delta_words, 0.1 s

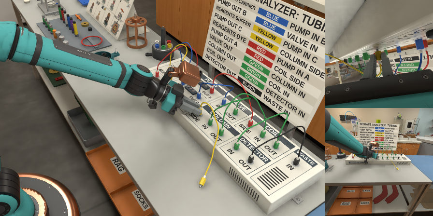R 119 684 793, 88 46 -10, 12 -1 99, 14. Camera 769, 0 65 76, 100 0 0

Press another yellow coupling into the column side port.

R left 1 down 8 tipaway 0 close 14
